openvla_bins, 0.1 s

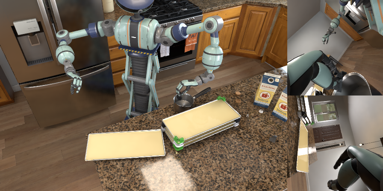R -431 -22 1473, -9 96 -26, 77 -10 -63, 20, tips 15 22 124, 15 71 126, 6 44 74, -10 40 66. L 249 -12 1585, -39 81 43, 92 33 20, 5, tips 15 -42 123, 21 -64 126, 4 -59 124, -13 -57 121. Camera 1168, -2 -74 -67

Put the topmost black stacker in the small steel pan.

128 128 128 128 128 128 53 128 128 128 128 128 128 128 128 128 128 128 128 128 134 134 128 128 128 0 128 128 128 128 128 128 128 128 128 128 128 128
